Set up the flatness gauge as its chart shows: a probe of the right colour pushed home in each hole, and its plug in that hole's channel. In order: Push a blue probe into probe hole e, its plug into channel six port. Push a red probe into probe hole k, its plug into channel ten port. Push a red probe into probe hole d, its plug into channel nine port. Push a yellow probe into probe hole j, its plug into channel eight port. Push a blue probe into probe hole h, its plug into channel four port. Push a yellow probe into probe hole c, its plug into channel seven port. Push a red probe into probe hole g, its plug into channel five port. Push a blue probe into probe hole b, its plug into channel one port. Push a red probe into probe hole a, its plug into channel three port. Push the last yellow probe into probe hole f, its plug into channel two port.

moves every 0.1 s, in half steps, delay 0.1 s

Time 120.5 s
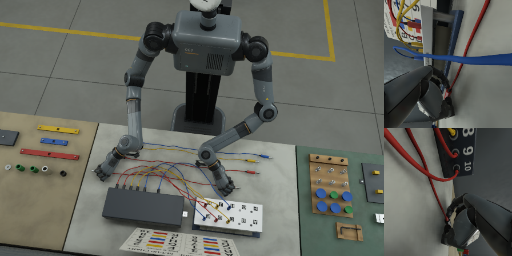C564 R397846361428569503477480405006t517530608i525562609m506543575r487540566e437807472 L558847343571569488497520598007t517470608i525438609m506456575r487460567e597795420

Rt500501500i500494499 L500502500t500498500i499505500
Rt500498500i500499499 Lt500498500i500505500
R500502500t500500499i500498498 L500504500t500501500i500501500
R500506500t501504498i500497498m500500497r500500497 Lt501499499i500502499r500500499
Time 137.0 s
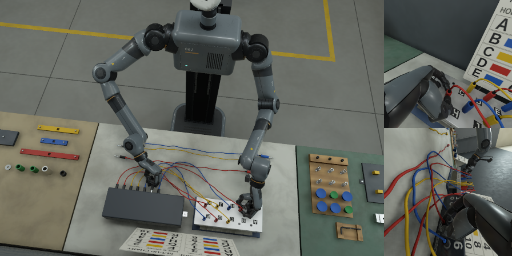C564 R462836342489569429595486472003t517532624i525559625m506544575r487540566e409774455 L563823310436570469445485582002t516468607i525444609m506455563r486457556e603800432

Rt500508498i499492497m500500498r500500498 L500506497i499510494
Rt501513495i499486494m500500497r500500497 L500502497t502490496
Rt502515495i499485494
Rt503516495i499484494m500500497r500500497
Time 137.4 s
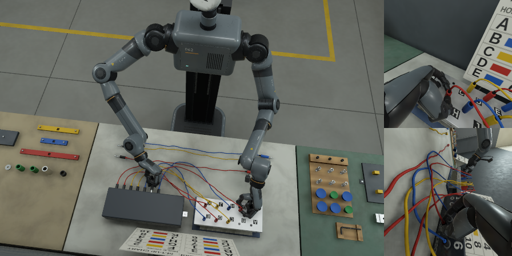C564 R462836342489569429595486471001t517533624i524557625m506544574r487540566e409774456 L563823310436570470445484582002t516468607i525444609m506455563r486457556e603800432

Ri499485494m500500497r500500497 Li499509495
Rm500500497
Rt503519493i498481492m500500497r500500497
R500500494t505529488i498472485m500500497
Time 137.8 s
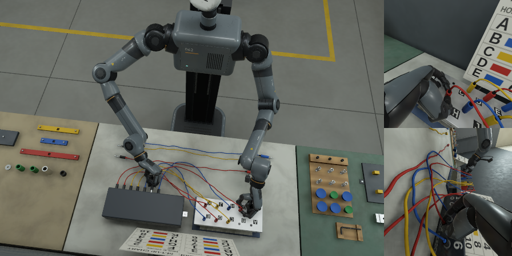C564 R462836342489569429595486471000t516534623i524557625m506544570r487540561e409774456 L563823310436570470445484582002t516468607i525444609m506455563r486457556e603800432

R500498492t505532486i497469483m500500497r500501497
R499496487t506532485i497469482m500500497
R498498483m500500497
R499500482r500501499 Lt502494498i499507496
